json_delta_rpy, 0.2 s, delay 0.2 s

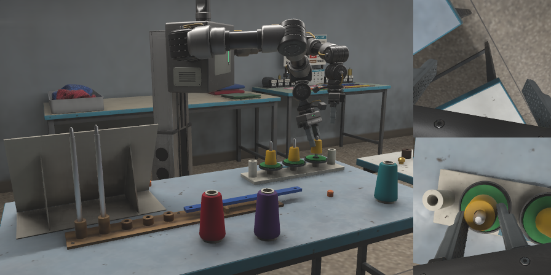R 522 -25 112, 31 -14 -94, -41 -91 0, 37. L 573 263 163, 0 0 -100, 0 100 0, 110. Camera 649 -1589 485, -34 91 -22, 94 35 -2

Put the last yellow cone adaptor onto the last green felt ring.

{"right": {"position": {"x": 0.0, "y": 0.2, "z": -5.2}, "grip": 0.29}}
